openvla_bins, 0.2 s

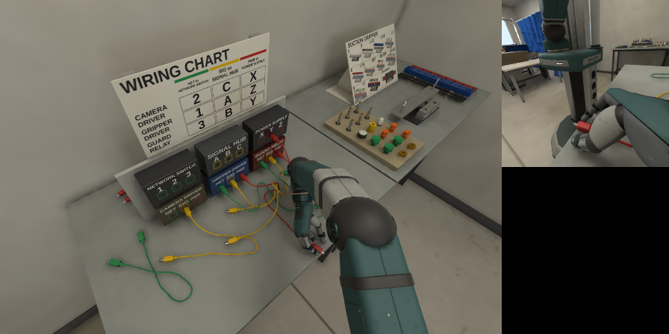R 203 235 698, 55 80 24, -62 59 -52, 16, tips 15 25 124, 15 68 126, 6 43 74. Base. Head 53 49. Camera 698, 0 -66 -75

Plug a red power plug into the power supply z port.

130 126 130 128 129 129 42 128 128 128 128 128 128 128 128 128 128 128 128 128 128
